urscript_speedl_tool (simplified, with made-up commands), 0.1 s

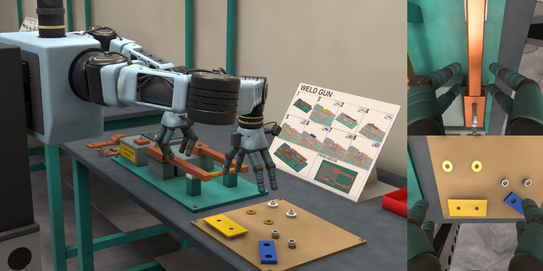R 114 482 1310, 0 100 0, 54 0 -84, 112, tips 19 -73 127, 19 73 127, -19 73 127, -19 -73 127. L -76 508 1604, 0 100 0, -84 0 -55, 39, tips 19 28 131, 19 -27 131, -19 -28 131, -19 28 131. Base. Camera 611, 0 27 96, 100 -1 0

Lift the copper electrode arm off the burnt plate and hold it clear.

right: speedl(in_tool([0.000, 0.000, 0.000, 0.00, 0.00, 0.00]), a=5)
right: rq_move(0)
right: set_thumb([0.000, 0.000, 0.000])
right: set_index([0.000, 0.000, 0.000])
right: set_middle([0.000, 0.000, 0.000])
right: set_ring([0.000, 0.000, 0.000])
left: speedl(in_tool([-0.005, 0.000, 0.056, 0.00, 0.00, 0.00]), a=5)
left: rq_move(178)
left: set_thumb([0.000, -0.052, 0.000])
left: set_index([0.000, 0.043, -0.001])
left: set_middle([0.000, 0.053, -0.001])
left: set_ring([0.000, -0.052, 0.000])
set_base([0.000, 0.000, 0.00])
